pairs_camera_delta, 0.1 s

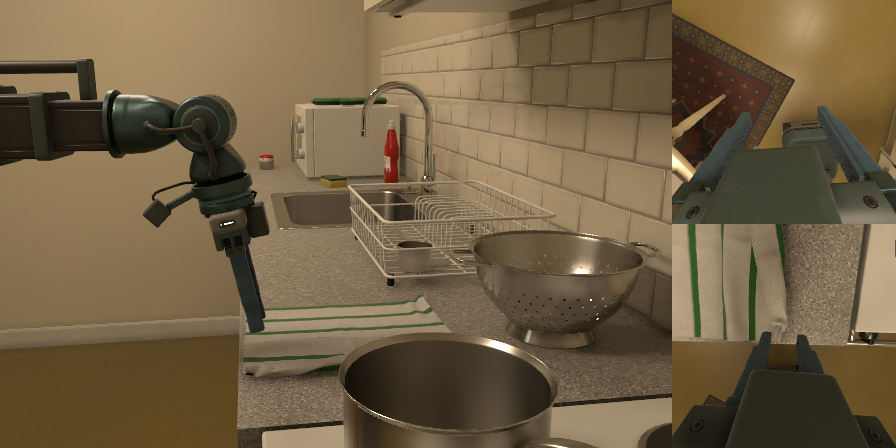R -98 112 779, 21 95 23, 8 21 -97, 30. L -1073 -20 1446, 1 98 22, 99 -4 13, 80. Camera 361, -1 -98 -22

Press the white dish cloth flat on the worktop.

R: position x=+28 y=-3 z=+17 rotation rx=-0.8 ry=-1.9 rz=+1.8 grip=-18 | L: position x=+0 y=+0 z=+0
